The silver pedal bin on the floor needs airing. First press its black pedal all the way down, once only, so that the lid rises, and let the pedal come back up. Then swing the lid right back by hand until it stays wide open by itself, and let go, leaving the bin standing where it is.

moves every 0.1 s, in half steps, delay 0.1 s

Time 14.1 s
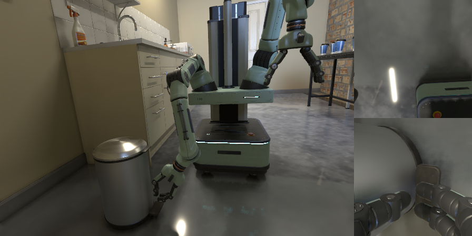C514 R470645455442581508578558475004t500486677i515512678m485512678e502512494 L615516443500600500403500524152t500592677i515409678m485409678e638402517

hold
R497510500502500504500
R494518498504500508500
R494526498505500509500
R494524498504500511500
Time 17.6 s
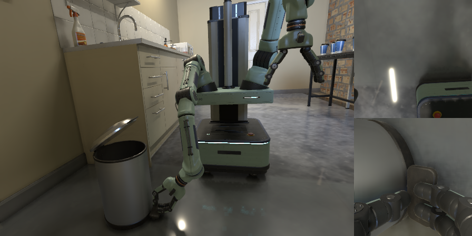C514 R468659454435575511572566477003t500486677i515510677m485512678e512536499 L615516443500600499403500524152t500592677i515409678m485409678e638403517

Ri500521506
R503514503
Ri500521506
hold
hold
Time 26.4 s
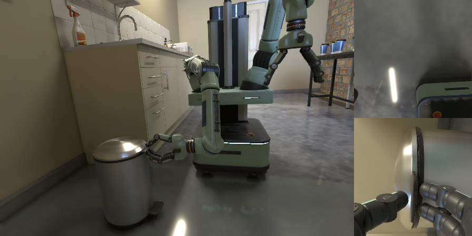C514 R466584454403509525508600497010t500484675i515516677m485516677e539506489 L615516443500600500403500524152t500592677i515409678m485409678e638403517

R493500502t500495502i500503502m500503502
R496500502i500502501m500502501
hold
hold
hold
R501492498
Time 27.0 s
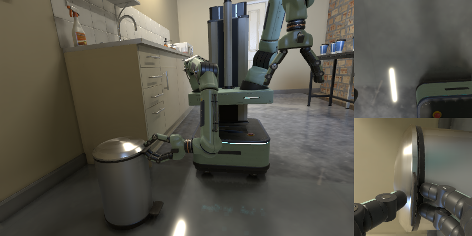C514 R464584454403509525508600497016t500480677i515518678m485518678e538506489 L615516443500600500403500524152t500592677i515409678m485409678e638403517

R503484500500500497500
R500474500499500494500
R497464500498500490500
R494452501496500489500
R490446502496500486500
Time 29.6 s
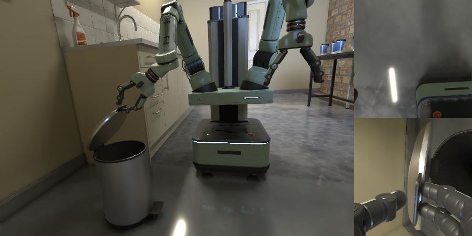C514 R440533461423562514560578484016t500480677i515518678m485519678e501430516 L615516443500600500403500524152t500592677i515409678m485409678e638403517

R456468513494498485500i500499500
R446466512494498482500m500499500
R441466511493496481500
R443468512491496482500
R442470514491496482500
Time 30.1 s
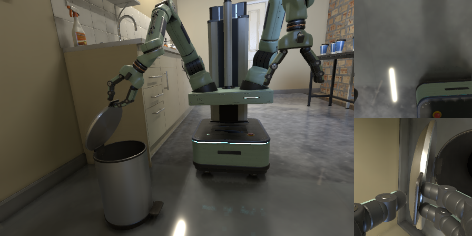C514 R430526463431572510570569482017t500480677i515519678m485519678e492424527 L615516443500600500403500524152t500592677i515409678m485409678e638403517

R440474515491498482500i500498500
R438478519491498482500
R438480519490498481500
R439484517491496482500
R440488515493496484500
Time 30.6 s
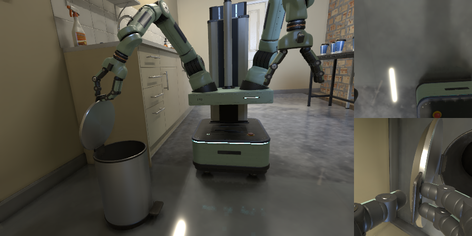C514 R414519467444583502580556479016t500480677i515518678m485519678e482421539 L615516443500600500403500524152t500592677i515409678m485409678e638403517

R447494513493498484500
R453496516493498486500
R457496514492498488500
R457498511493498489500i500501500
R464500509495500491500
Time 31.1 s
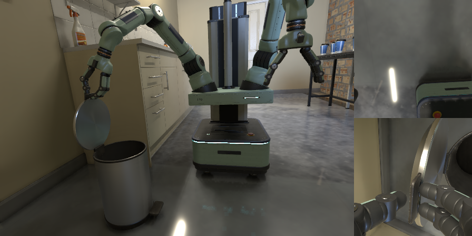C514 R401518471455589496588543478016t500480677i515517678m485519678e473423546 L615516443500600500403500524152t500592677i515409678m485409678e638403517

R482502506
hold
R501498498
hold
R500500500t500498500i500502500m500501500
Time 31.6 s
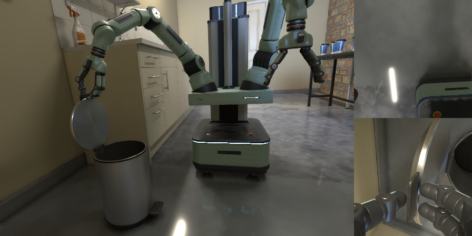C514 R396517472459591494589539477016t500480677i515518678m485519678e470425547 L615516443500600500403500524152t500592677i515409678m485409678e638403517

R496504502500500497500t500495500i500505500m500505500
R493506502498500496500t500492500i500508500m500508500
R492506504498500496500t500490500i500511500m500511500
R493504502498498496500t500489500i500512500m500512500
R493504502498498496500t500488500i500512500m500512500
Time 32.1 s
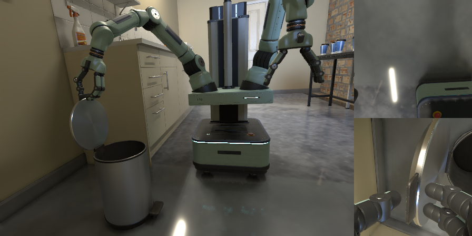C514 R395519473461592493590536477034t500471677i515527678m485527678e469426547 L615516443500600500403500524152t500592677i515409678m485409678e638403517

R492506501497500495500t500488500i500512500m500512500
R492506501497500495500t500488500i500512500m500512500
R492506504498500496500t500489500i500512500m500512500
R493504502498500496500t500489500i500512500m500512500
R493504502498500496500t500488500i500512500m500512500
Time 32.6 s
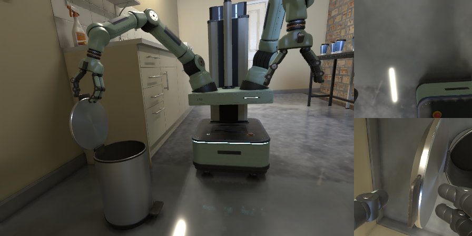C514 R393520473465593491592532476069t500454677i515545678m485545678e466428548 L615516443500600500403500524152t500592677i515409678m485409678e638403517

R492504501497500495500t500490500i500510500m500510500
R492504501497500495500
R492504504498500496500
R492506504498498496500
R494504501498500496500
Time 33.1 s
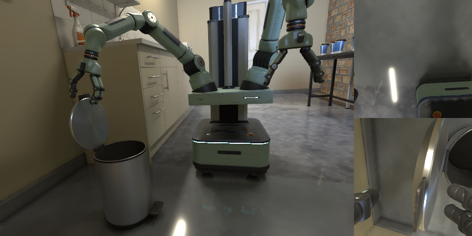C514 R391521473469595489593528476091t500442677i515556678m485556678e464430549 L615516443500600500403500524152t500592677i515409678m485409678e638403517

R493504502498500496500
R493504502498500496500
R490504502497500495500
R492504501497500495500
R492504504498500496500
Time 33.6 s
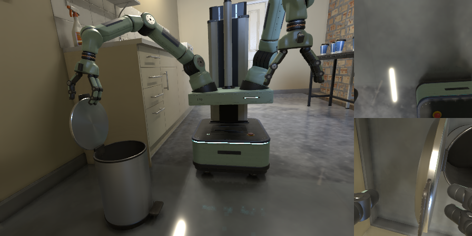C514 R389523474473596487594523475092t500442677i515556678m485556678e462432549 L615516443500600500403500524152t500592677i515409678m485409678e638403517

R493504505498500496500
R493504502497500495500
R493504502497498495500
R493506502498500496500
R493504502498500496500
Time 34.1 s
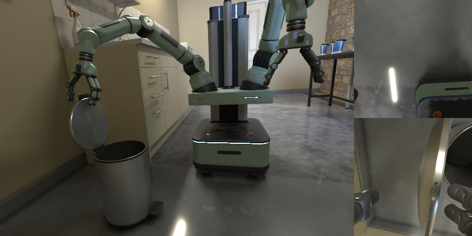C514 R387524474478596485595518476092t500442677i515556678m485556678e459434550 L615516443500600500403500524152t500592677i515409678m485409678e638403517

R493502502498500496500
R492504504498500496500
R493504502498500496500
R494504501
hold
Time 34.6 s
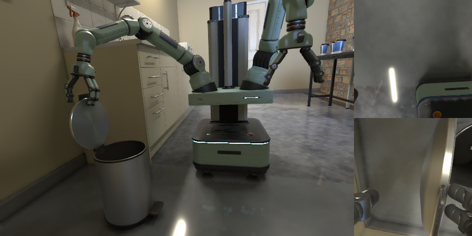C514 R386525475481597484596514475092t500442677i515556678m485556678e457437550 L615516443500600500403500524152t500592677i515409678m485409678e638403517

R500500500
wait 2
R497500500
R493500502
R492500504
R492500504
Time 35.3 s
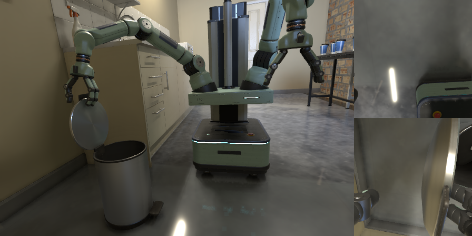C514 R385525475481597484596514475092t500442677i515557678m485556678e456438550 L615516443500600500403500524152t500592677i515409678m485409678e638403517

hold
hold
R497500500500500500500i500497500
Rm500498500
hold
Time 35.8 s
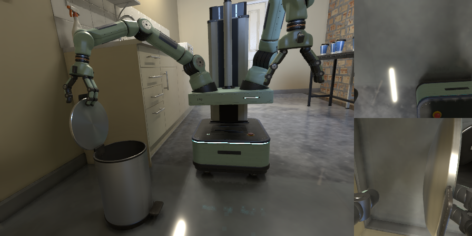C514 R384525475482597483596514475094t500442677i515559678m485558678e456439550 L615516443500600500403500524152t500592677i515409678m485409678e638403517

R502494501t500495500i500501500m500503500
R509484502t500491500i500506500m500508500
R516470503t500489500i500511500m500512500
R524462502t500489500i500513500m500512500
R526454506t500487500i500512500m500511500
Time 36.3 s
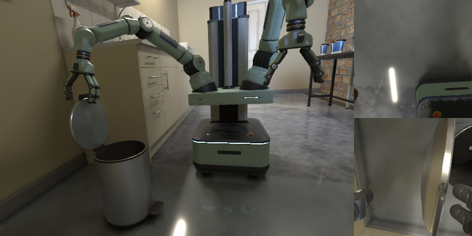C514 R386521476481597483596514475111t500433677i515566678m485566679e457436551 L615516443500600500403500525152t500592677i515409678m485409678e638403517

R526444509501500498500t500489500i500511500m500510500
R523438514t500489500i500511500m500511500
R522438518t500490500i500511500m500511500
R523440519503500500500t500490500i500511500m500511500
R525442520504500498500t500491500i500508500m500509500
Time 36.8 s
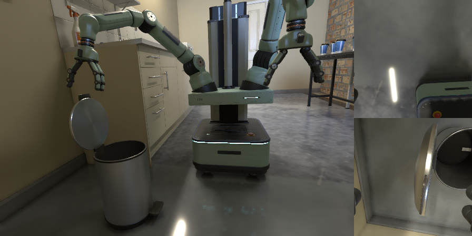C514 R392506479482597484596514475146t500416677i515584678m485584679e463427556 L615516443500600500403500524152t500592677i515409678m485409678e638403517

R529448521504500498500
R535452524505500497500
R542456524507500498500
R544460526507502498500
R548464527
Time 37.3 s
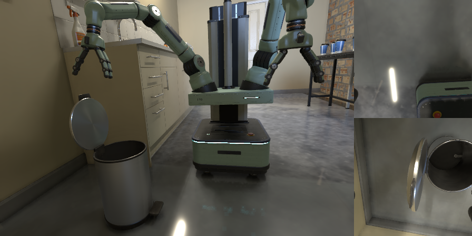C514 R401493485482598488596514476153t500408677i515590678m485591678e469419561 L615516443500600500403500524152t500592677i515409678m485409678e638403517

R552466525504500498500
R555470525507500498500
R552476525
R545480521504502498500
R534484518504500498500
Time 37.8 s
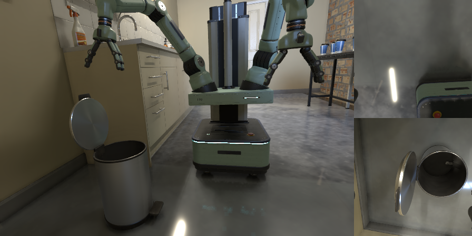C514 R415485492483598491596514475153t500408677i515590678m485591678e477410569 L615516443500600500403500524152t500592677i515409678m485409678e638403517

R524490509504500498500
R510496503
hold
R500500500
hold
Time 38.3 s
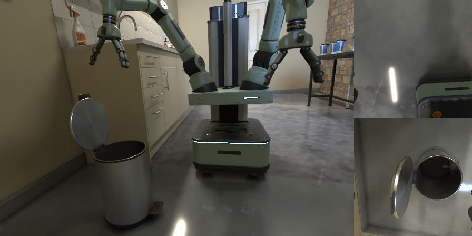C514 R419484494484598493596514475153t500408677i515590678m485591678e480408571 L615516443500600500403500524152t500592677i515409678m485409678e638403517

hold
hold
hold
hold
hold
